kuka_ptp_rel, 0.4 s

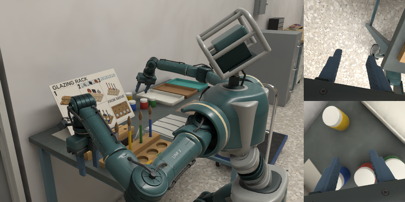R joints 94 31 -84 53 76 -73 -125, 704 -293 104, 46 -3 -89, -49 -84 -22, 51. L joints 108 99 -83 114 98 -114 -164, 290 481 135, 0 0 -100, 1 -100 0, 44. Torso joints 252. Base. Camera -287 925 614, 56 -75 -35, -80 -60 -1

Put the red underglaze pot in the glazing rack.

R: PTP_REL {A1 -0.58, A2 -1.60, A3 3.30, A4 -5.49, A5 4.51, A6 -4.05, A7 8.17}
R: GRIP(54.3)
